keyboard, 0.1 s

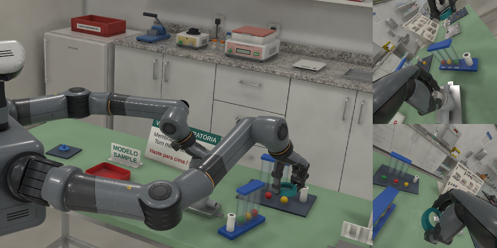R 326 670 1337, 1 100 0, 83 0 56, 50, tips 16 12 124, 26 79 125, 6 78 125, -14 42 57. L 102 761 1516, 0 100 -1, -100 0 -9, 17, tips 17 -30 123, 25 -63 125, 6 -64 124, -13 -41 65. Base. Camera 859, 2 35 94, 100 -7 0

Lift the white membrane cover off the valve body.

R> x15 L> a5 r11 w2 x16 ring 0 0 -2
